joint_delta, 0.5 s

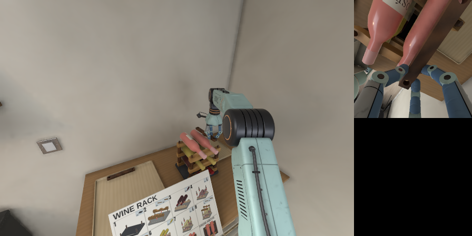R joints 31 37 58 1 82 57, 530 -310 306, 0 -1 -100, 5 -100 1, 25, tips 0 -17 150, 16 15 151, -16 15 150. Torso joints 320. Base. Camera 50 168 743, 80 -41 -44, -45 -89 0

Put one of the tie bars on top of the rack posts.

R534554473501471495485t500520492i495486496m502487497 B500500500
